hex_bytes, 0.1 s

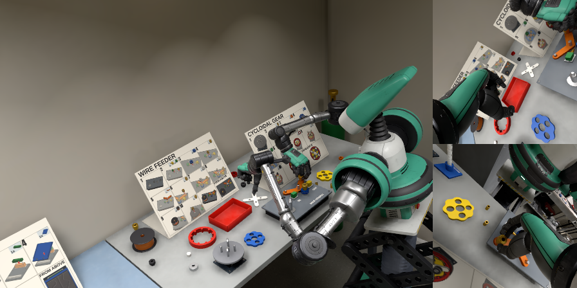R 243 1093 1646, 0 100 0, 78 0 -63, 21, tips 15 28 124, 23 65 125, 6 63 125, -10 40 66, -21 40 59. L 18 964 1412, -16 98 6, 25 10 -96, 33, tips 15 -14 124, 15 -79 126, 7 -44 74, -10 -41 66, -21 -39 59. Base. Camera 1169, -6 48 88, 99 12 0

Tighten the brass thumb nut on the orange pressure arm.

8008008007FC7F7828FBE81588C7B37F87BD7DF7FA7C17D88008008008008007F3800800800800800800A73800800800800800800800800800800800800800800800800800800
